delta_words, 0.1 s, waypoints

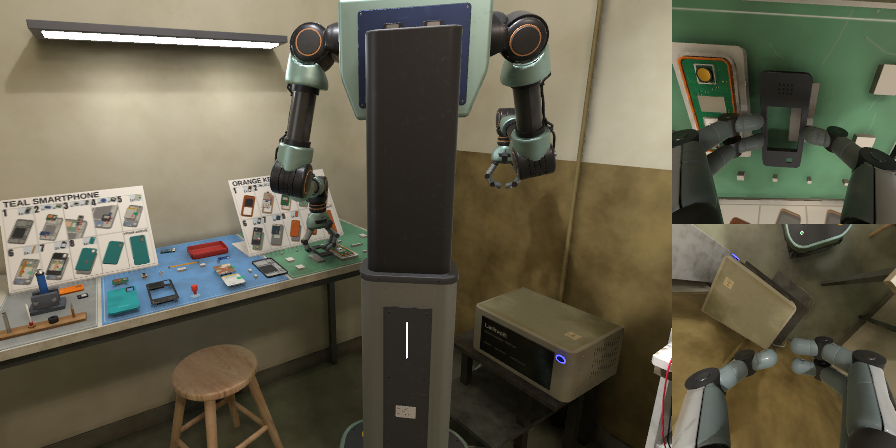R 572 280 1381, 0 100 0, -93 0 37, 13, tips 0 -15 130, 12 14 130, -12 15 131. L -70 484 1360, 2 100 2, -87 2 -50, 38, tips 0 28 129, 12 -28 130, -12 -28 131. Base. Camera 511, -1 27 96, 100 3 0

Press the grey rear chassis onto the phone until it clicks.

R right 0 ccw 1 open 1t500500500i500500500m500500500 L right 72 down 1 away 36 cw 1 tipright 1 close 15t500498499i500501500m500503499 B500500500
